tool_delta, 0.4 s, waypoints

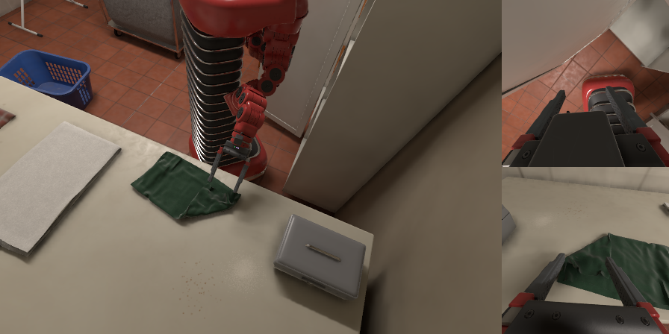R 2 773 410, -32 58 -75, -92 0 39, 80. L 335 1053 1437, 0 100 0, 38 0 -92, 80. Camera 1750, 10 84 53, 99 -12 0

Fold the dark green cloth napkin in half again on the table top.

R480537532493496505460 L500500500500500500500
